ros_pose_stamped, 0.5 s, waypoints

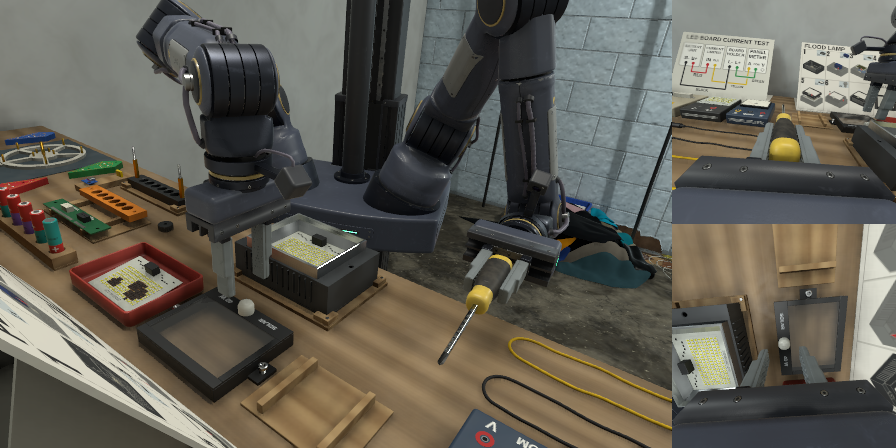R 579 47 871, 0 0 -100, 94 -33 0, 43. L 494 323 877, 96 -26 -6, -26 -96 0, 29. Base. Camera 978 285 1163, -86 -27 -43, -32 94 5
right_pose: {position: {x: 0.5786, y: 0.0474, z: 0.8714}, orientation: {x: 0.815, y: 0.579, z: -0.002, w: 0.000}}
right_gripper: {position: 0.0430}
left_pose: {position: {x: 0.4939, y: 0.3235, z: 0.8769}, orientation: {x: 0.720, y: -0.096, z: 0.681, w: 0.092}}
left_gripper: {position: 0.0293}
base: {forward: 0.0000, left: 0.0000, turn_left: 0.000}

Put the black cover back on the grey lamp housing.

right_pose: {position: {x: 0.5786, y: 0.0474, z: 0.8594}, orientation: {x: 0.815, y: 0.579, z: -0.002, w: 0.000}}
right_gripper: {position: 0.0392}
left_pose: {position: {x: 0.4938, y: 0.3234, z: 0.8759}, orientation: {x: 0.721, y: -0.096, z: 0.680, w: 0.092}}
left_gripper: {position: 0.0001}
